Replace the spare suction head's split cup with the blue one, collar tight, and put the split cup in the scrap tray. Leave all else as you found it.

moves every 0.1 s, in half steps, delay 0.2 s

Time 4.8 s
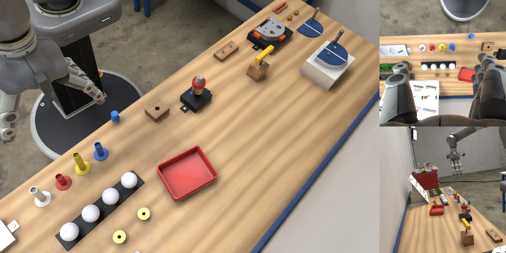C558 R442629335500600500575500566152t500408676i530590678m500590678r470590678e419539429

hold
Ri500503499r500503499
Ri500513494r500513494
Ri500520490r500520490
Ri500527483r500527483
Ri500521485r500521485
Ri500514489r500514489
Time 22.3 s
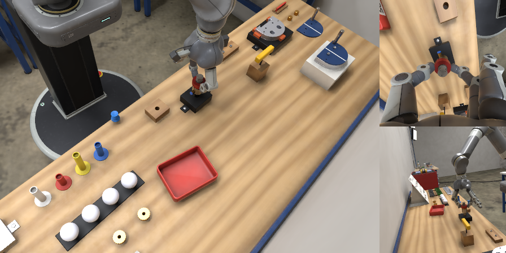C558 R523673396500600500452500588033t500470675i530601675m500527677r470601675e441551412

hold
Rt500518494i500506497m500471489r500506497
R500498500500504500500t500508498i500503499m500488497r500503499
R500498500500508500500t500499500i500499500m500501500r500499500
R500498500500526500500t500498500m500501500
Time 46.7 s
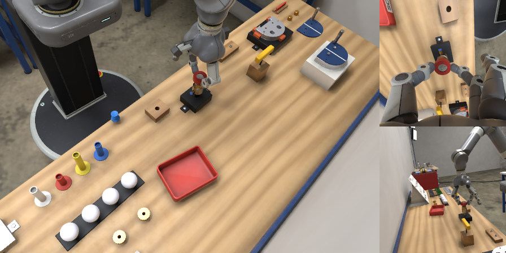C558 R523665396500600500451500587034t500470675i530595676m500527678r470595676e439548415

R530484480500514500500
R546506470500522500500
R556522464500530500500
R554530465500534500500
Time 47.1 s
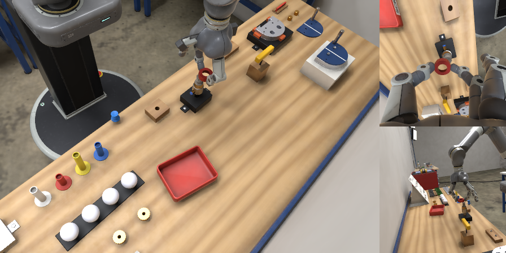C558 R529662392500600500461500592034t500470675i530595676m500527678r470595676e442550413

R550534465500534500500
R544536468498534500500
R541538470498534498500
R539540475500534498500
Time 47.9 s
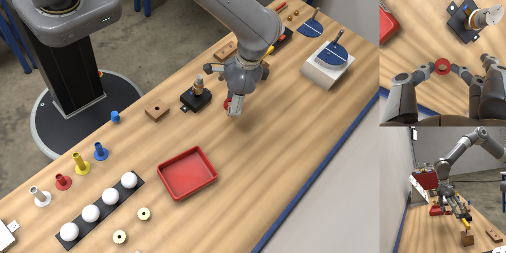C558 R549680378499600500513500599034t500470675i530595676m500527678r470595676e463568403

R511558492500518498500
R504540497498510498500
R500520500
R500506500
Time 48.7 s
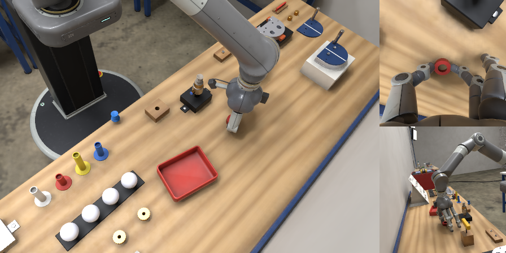C558 R552693376500600500529500596034t500470675i530595676m500527678r470595676e469576400

R500496500t500505499m500491498
Rt500499500m500501500
R500496500t500498500m500502500
R500486500t500497500m500503500
R500468500t500496500m500503500
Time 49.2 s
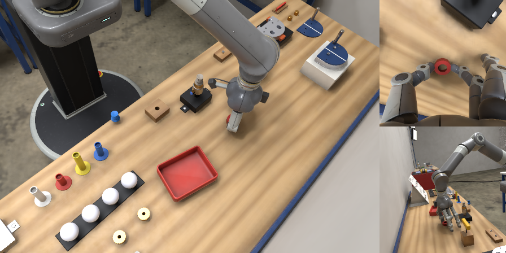C558 R552693376500600500529500596037t500468676i530595676m500529678r470595676e469575401

R494448503t500495500i500512494m500505500r500512494
R487434508t500497500i500520489m500504500r500520489
R474424516500502500500i500520488r500520488
R459422526i500516489r500516489
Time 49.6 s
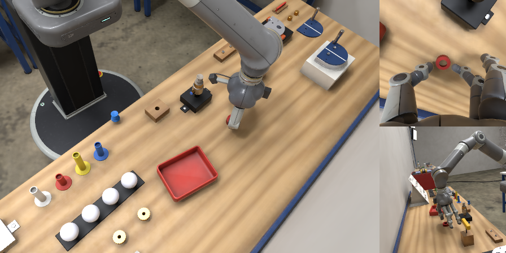C558 R551684377500600499529500596046t500464676i530601673m500533678r470601673e465570403

R448428533502502502500i500511491r500511491
R440434538502502502500i500507494r500507494
R433446543500504502500i500503497r500504496
R430454548i500505496
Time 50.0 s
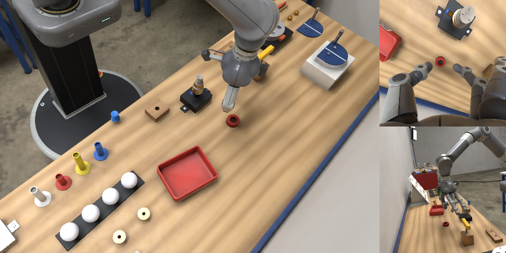C558 R542668383501600500530500595048t500463676i530621660m500535678r470621660e453556411

R434468547
R443484540502502502500
R461504527i500501499
R479518513
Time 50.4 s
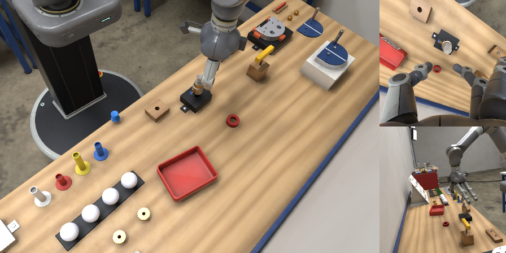C558 R527659393501600499531501595048t500463676i530624657m500535678r470624657e441546422

R493520505
R498514502
hold
hold
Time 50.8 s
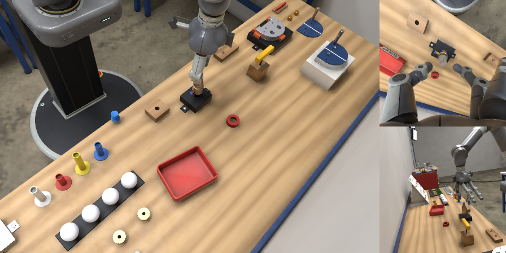C558 R523662396500600500532500595048t500463676i530625657m500535678r470624657e440546423

hold
R498510500t500504500m500495500
R496520501t500505500
R498524500m500494500
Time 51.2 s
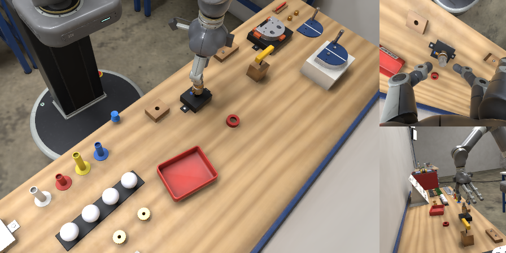C558 R523662396500600500532500595048t500463676i530625657m500535678r470624657e440546422

R498522502t500505500m500494500
R500520502t500505500m500494500
R500516500t500505500m500494500
R500510500t500505500m500494500
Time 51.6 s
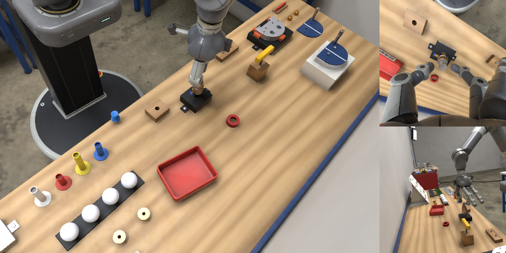C558 R522668396500600500532500595035t500469676i530625657m500528678r470624657e442547420

Rt500505500m500494500
Rt500505500m500494500
Rt500505500m500494500
Rt500505500m500494500
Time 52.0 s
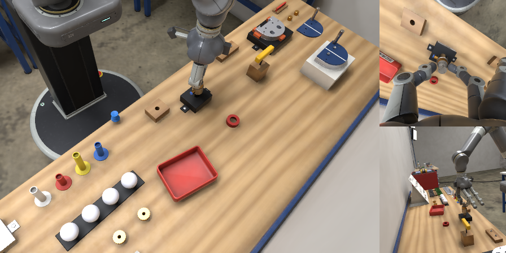C558 R523669396500600500532500595022t500475676i530625657m500520678r470624657e442547420

Rt500501500m500498499
Rt500504498i500498502m500492496r500498502
R500498500t500508497i500494505m500485494r500494505
R500484500t500511496i500493506m500482493r500493506
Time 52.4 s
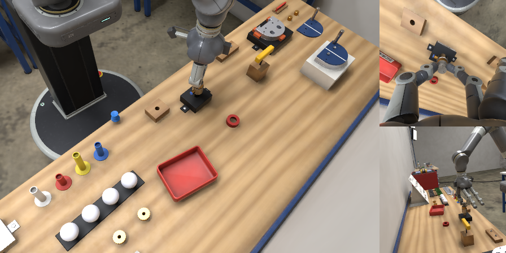C558 R523669396500600500532500595017t500477676i530625657m500518679r470624657e442547420

R499468496i500492506m500483493r500492506
R497462478t500512496i500492506m500483493r500492506
R494464454i500492506r500492506
R494474424t500511496i500492505r500492505
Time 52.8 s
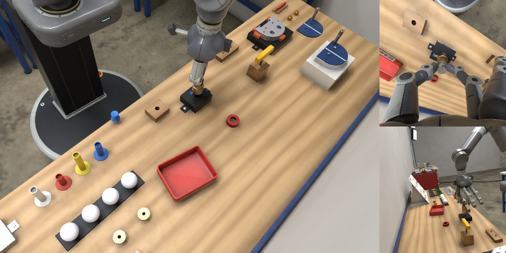C558 R522665395500600500532500595015t500478676i530616664m500516678r470616664e440546422

R493486404500502500500i500492505r500492505
R494496394i500492505r500492505
R492502390500502502500i500492505r500492505
R492506392i500493504r500492504
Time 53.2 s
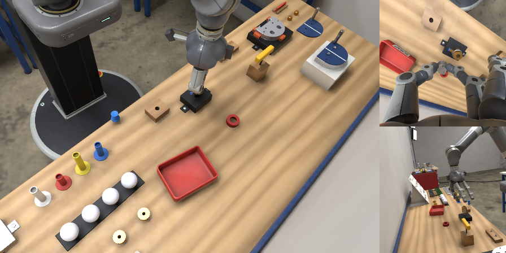C558 R521660377500600500533500594014t500478675i530607670m500516678r470606670e440549414

R492510394498502500500i500496502r500493503
R490516394498504498500
R490524396i500498501r500497502
R493534400
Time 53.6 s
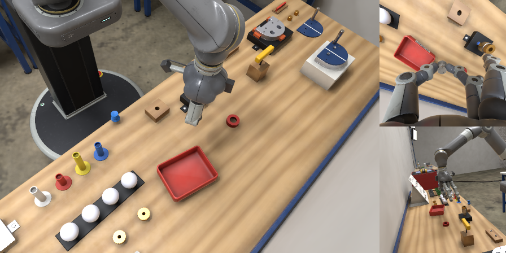C558 R519661353499600500534500594014t500478675i530599675m500516678r470597675e443557402

R494544410
R496552438498502500500
R498552470
R501536492
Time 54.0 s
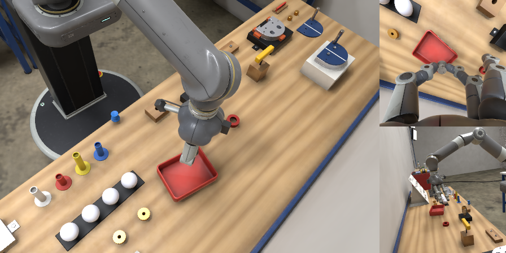C558 R517670332499600501535500594014t500478675i530598676m500516678r470595677e447568391

R500518500
R500508502
R500502500
hold
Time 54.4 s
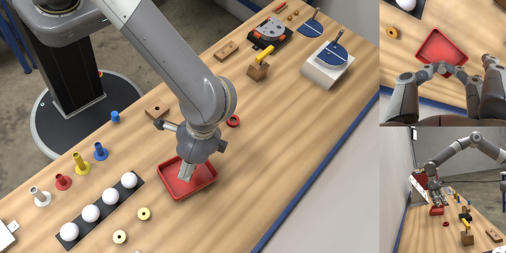C558 R517677330499600500536500593014t500478675i530598676m500516678r470595677e447570389

hold
R498516502
R499532504
R498544502
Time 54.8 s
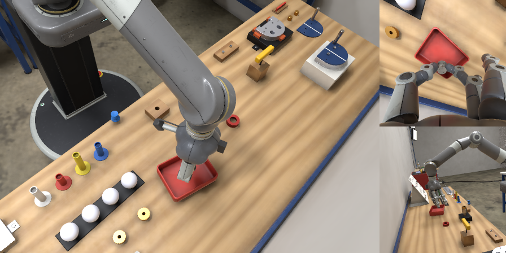C558 R517678330500600500536500593014t500478675i530598676m500516678r470595677e447571389

R498544502
R500538502
R500526500
R500512500
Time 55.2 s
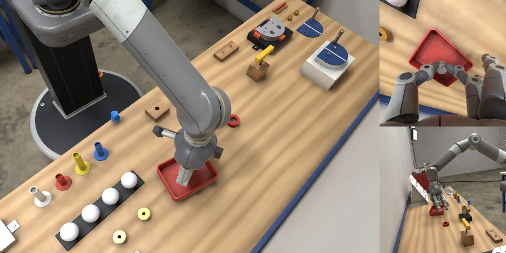C558 R517688331499600500536500593014t500478675i530598676m500516678r470595677e449574386

hold
hold
Rt500506498m500492497
R500498500t500501500m500499500
Rt500498500m500501500
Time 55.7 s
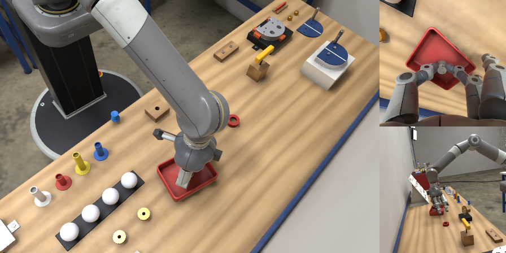C558 R517689331499600500536500593014t500478675i530598676m500516678r470595677e449575386

R500496500t500497500m500502500
R500482500t500496500m500503500
R498466502t500493500i500508496m500508500r500508496
R493454505t500495500i500516491r500517491e483478508
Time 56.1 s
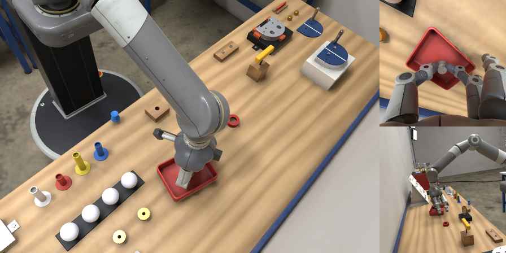C558 R517688331499600500536500593020t500476676i530598676m500519678r470595677e449574387

R483450510500502500500t500498500i500520487r500517490
R459456528502504500500i500515489r500514491
R440462546502506500500i500510492
R425470556500508500500i500508493r500508494
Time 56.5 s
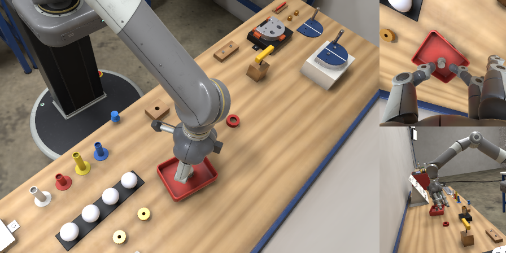C558 R514678332500600500536500593031t500471676i530615665m500526678r470611668e443566391

R419478561500510500500i500505496
R420484563502510502500i500504496r500505496
R418490563502510502500r500505495
R415496562502510502500i500502498r500505495
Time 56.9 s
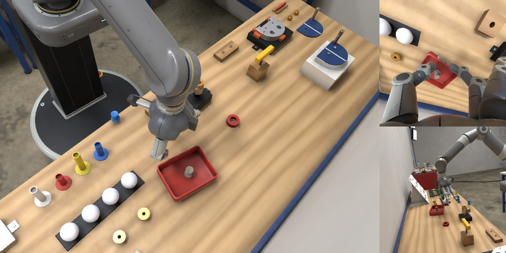C558 R497672345500600499542501591032t500471676i530623659m500526678r470618663e431552404

R415500562502512502500r500505496
R416504564502510502500r500503497
R417508561502508500500r500503497
R423518557500508500500r500505496
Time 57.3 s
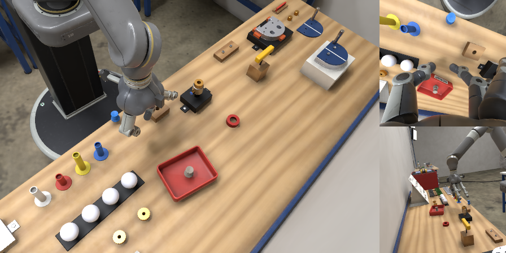C558 R479672359500600500550500587032t500471676i530625657m500526678r470620661e422543419

R434528551500506502500r500503497
R458536534502504502500
R480538515r500505496
R492530503r500503497
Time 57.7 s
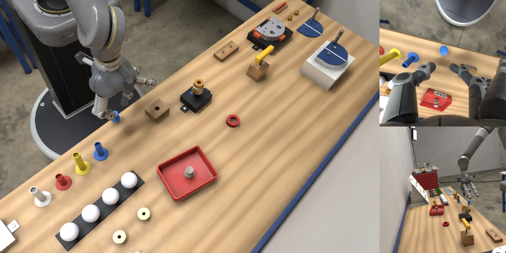C558 R463677372500600499554501584032t500471676i530625657m500526678r470620662e419539428

R498516502
R500506502r500505496
hold
hold
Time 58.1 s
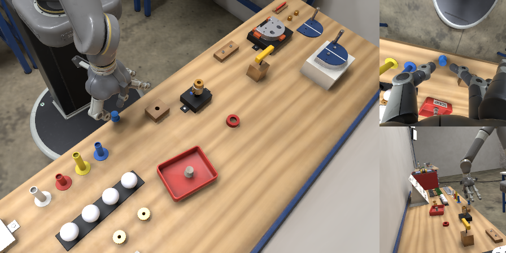C558 R461682373500600500555500584032t500471676i530625657m500526678r470618663e419540425

Rr500505496
R500502500
R500510500r500502498
R498520500
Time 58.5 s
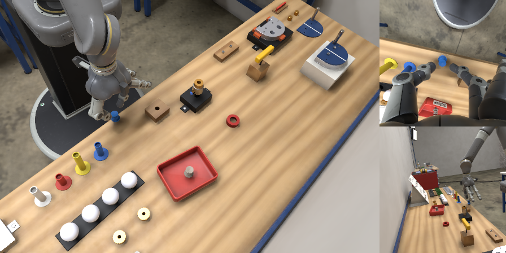C558 R461682373500600500555500584032t500471676i530625657m500526678r470624658e419540425

R498526500
R500526500
R500522500
R500516500
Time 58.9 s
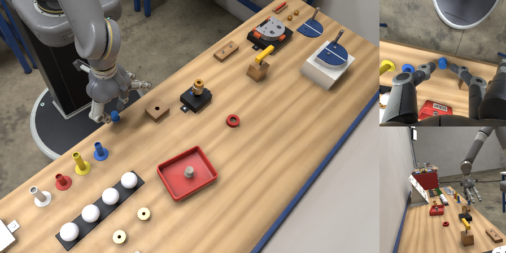C558 R461687373500600500555500584032t500471676i530625657m500526678r470625657e420542420

R500508500
hold
hold
R500500500500502500500t500504500m500495500
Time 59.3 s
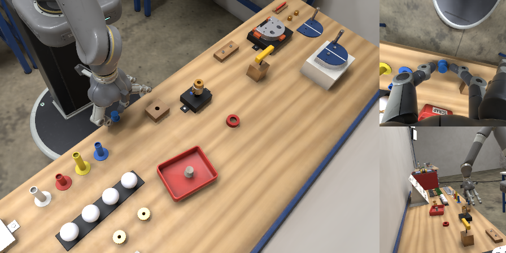C558 R461690373500600500555500584032t500471676i530625657m500526678r470625657e421543418

R500500500500504500500t500505500m500494500
Rt500505500m500494500
Rt500505500m500494500
Rt500505500m500494500
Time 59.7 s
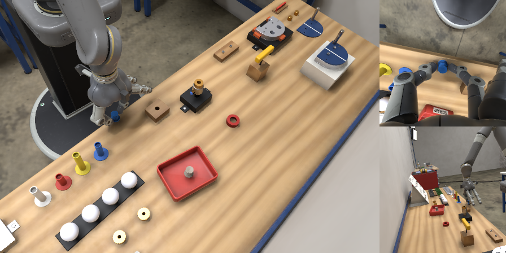C558 R461690373500600500556500583022t500475676i530625657m500521678r470625657e421543419

Rt500505500m500494500
Rt500502499i500499501m500495498r500499501
R500498500t500505498i500495505m500489495r500495504
R500484500t500510496i500493506m500483492r500493506
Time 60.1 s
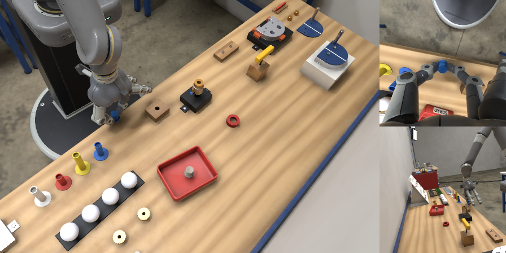C558 R461690373500600500556500583017t500478676i530625657m500518679r470625657e421543419

R504464501t500511496i500493506m500483493r500493506
R519444506500498500500t500512496i500492506m500483493r500492506
R536430511500496500500i500492506r500492506
R555430519500494500500i500492506r500492506
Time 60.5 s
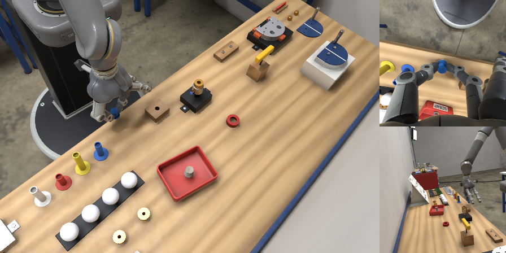C558 R463682373500600500556500583015t500479676i530617664m500517678r470617664e420540425

R568436525500494500500i500492505r500492505
R579446530502494502500i500492505r500492505
R583454531502494500500r500493504
R585460533500494500500i500494503r500493504
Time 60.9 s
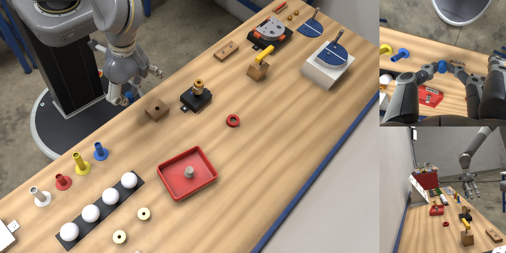C558 R477668379500600500552501586014t500479676i530606671m500517678r470606671e421538434

R587462535500492500500
R589468535502492500500i500496502r500496502
R591474534502494500500i500495502r500497501
R591480532500494500500
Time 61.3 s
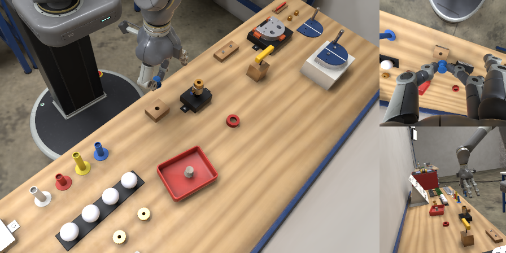C558 R497659386499600500547500588014t500479676i530600674m500517678r470600674e426539432

R591484534500494498500i500496502r500497501
R583496531500496498500
R568510525500496498500
R543526517
